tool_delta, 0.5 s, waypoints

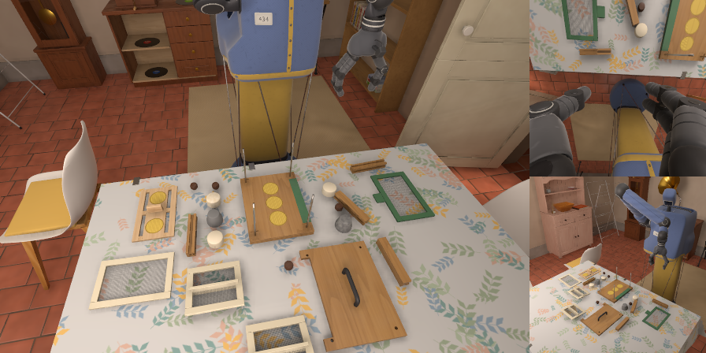R 297 454 825, 0 100 0, -99 0 -17, 90, tips 0 -57 177, 15 56 178, -15 55 178. Base. Camera 785, 0 73 68, 100 0 0

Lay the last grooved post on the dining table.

done
